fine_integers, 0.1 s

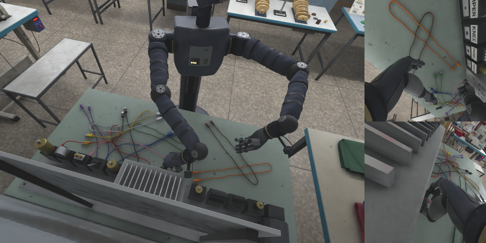R 680 -176 36, 21 -7 -97, -33 -94 0, 0, tips 19 36 106, 19 55 109, 7 45 63, -10 43 55, -22 42 50. L 606 138 153, -5 -94 -34, -2 -34 94, 96, tips 15 12 123, 21 -106 124, 4 -106 125, -13 -107 122, -28 -104 102. Base. Camera 954 -179 862, -57 8 -82, 6 100 5
68041,-17634,3565,30425,-5201,3477,0,1876,3587,10581,1879,5533,10906,682,4466,6287,-1021,4308,5542,-2183,4171,5043,60558,13825,15315,19204,-546,-371,9600,1511,1203,12308,2111,-10570,12422,402,-10625,12529,-1255,-10687,12156,-2817,-10441,10220,0,0,0

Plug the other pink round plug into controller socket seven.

68419,-17723,3649,30360,-5185,3577,0,2200,5393,9392,2260,3700,9545,679,4464,6296,-1035,4335,5502,-2141,4170,5048,60559,13808,15319,19205,-547,-370,9600,1505,1198,12309,2112,-10565,12424,402,-10619,12530,-1257,-10691,12154,-2817,-10436,10223,-1,0,1
